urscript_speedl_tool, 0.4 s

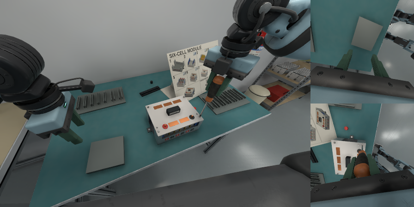R 202 226 277, 2 100 0, 64 -1 -77, 29. L -232 285 153, 0 100 -1, 35 -1 -94, 52. Base. Head -9 47. Camera 477, 0 73 68, 100 0 0

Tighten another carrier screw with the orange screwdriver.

speedl(in_tool([-0.002, 0.004, 0.000, -0.01, 0.00, 2.15]), a=5) # right
rq_move(255) # right
speedl(in_tool([0.000, 0.000, 0.000, 0.00, 0.00, 0.00]), a=5) # left
rq_move(134) # left
set_base([0.000, 0.000, 0.000])
set_head([0.00, 0.00])
